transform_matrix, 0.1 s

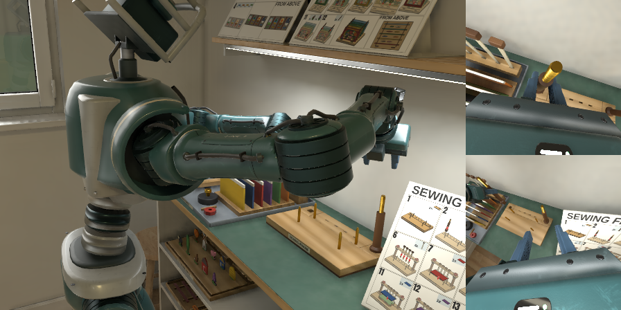R 520 -237 326, 54 46 -71, 65 -76 1, 47. L 610 161 172, 68 16 -72, 22 -98 0, 21. Base. Camera -128 -950 615, 37 88 -30, 92 -38 2
right matrix: 0.533 0.654 0.537 0.520 0.467 -0.757 0.458 -0.237 0.706 0.006 -0.708 0.326; gripper: 0.047
left matrix: 0.700 0.221 0.679 0.610 0.157 -0.975 0.156 0.161 0.696 -0.002 -0.718 0.172; gripper: 0.021
base: 0.000 0.000 0.000

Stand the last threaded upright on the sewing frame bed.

right matrix: 0.533 0.654 0.537 0.520 0.467 -0.756 0.459 -0.237 0.706 0.006 -0.708 0.327
left matrix: 0.695 0.221 0.684 0.614 0.156 -0.975 0.156 0.148 0.702 -0.002 -0.713 0.143; gripper: 0.001
